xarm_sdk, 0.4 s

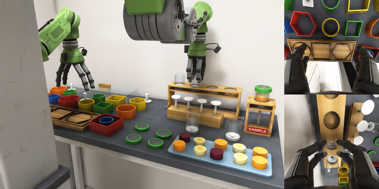R 638 -177 148, 0 0 -100, -100 0 0, 23, tips 19 -19 146, 18 20 146, -18 21 146, -18 -21 146. L 396 263 137, 0 0 -100, 0 -100 0, 126, tips 18 74 147, 18 -74 147, -18 -74 147, -18 74 147. Base. Camera -295 -391 387, 85 43 -31, 44 -90 -2
right.set_servo_cartesian([638.3, -176.5, 147.9, 180.0, 0.1, -90.1])
right.set_gripper_position(155)
right.move_thumb(19.0, -19.2, 145.8)
right.move_index(18.4, 19.7, 145.8)
right.move_middle(-18.4, 21.3, 146.0)
right.move_ring(-18.4, -20.6, 145.5)
left.set_servo_cartesian([395.6, 262.7, 136.8, -180.0, 0.2, 0.0])
left.set_gripper_position(850)
left.move_thumb(18.4, 74.0, 146.6)
left.move_index(18.4, -74.1, 146.5)
left.move_middle(-18.4, -74.1, 146.5)
left.move_ring(-18.4, 74.1, 146.5)
base.move(0.0, 0.0, 0.0)

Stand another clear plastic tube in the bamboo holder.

right.set_servo_cartesian([636.7, -177.3, 152.9, 180.1, 0.1, -90.1])
right.set_gripper_position(56)
right.move_thumb(18.5, -10.4, 142.6)
right.move_index(20.4, 5.5, 141.7)
right.move_middle(-16.4, 5.1, 140.9)
right.move_ring(-16.4, -6.6, 140.5)
left.set_servo_cartesian([394.1, 262.9, 137.5, -180.0, 0.1, 0.0])
base.move(0.1, 0.0, 0.0)
